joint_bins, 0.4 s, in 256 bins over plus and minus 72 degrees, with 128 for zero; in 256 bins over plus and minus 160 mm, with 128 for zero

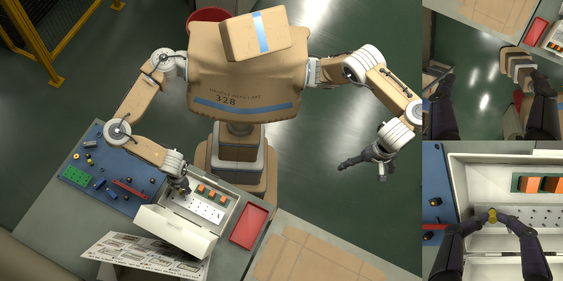R joints 84 32 -106 108 -72 -12 100, 341 -225 91, 2 2 -100, 42 91 2, 9, tips 0 -13 145, 0 13 146. L joints 155 3 142 70 85 77 -42, 378 374 517, 0 0 -100, 0 -100 0, 126, tips 0 75 146, 0 -74 147. Torso joints 650. Base. Camera 882 -37 1718, -43 -5 -90, -8 100 -1

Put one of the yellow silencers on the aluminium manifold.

133 125 122 125 132 133 85 36 128 121 130 128 136 130 128 128 128 128 128 128 128 255 128 128 128 128 128 128 128 128 128 128
